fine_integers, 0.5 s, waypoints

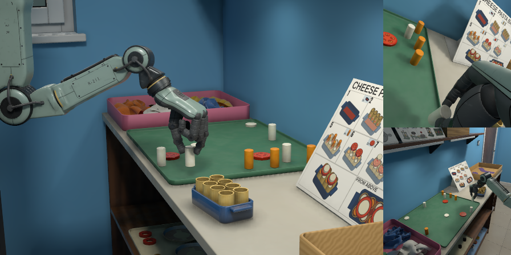R 360 -323 87, 1 0 -100, 48 -88 1, 9, tips 20 35 148, 21 74 150, 8 54 77, -13 50 68. Base. Camera -686 -1455 501, 66 71 -23, 73 -68 -2
36032,-32267,8680,30392,7707,74,947,1967,3506,14817,2107,7375,14998,849,5350,7664,-1331,5034,6849,0,0,0

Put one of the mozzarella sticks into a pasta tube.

34541,-36055,13686,30421,7723,45,0,2035,4483,14569,2295,6444,14722,846,5364,7622,-1329,5047,6801,-2,3,0
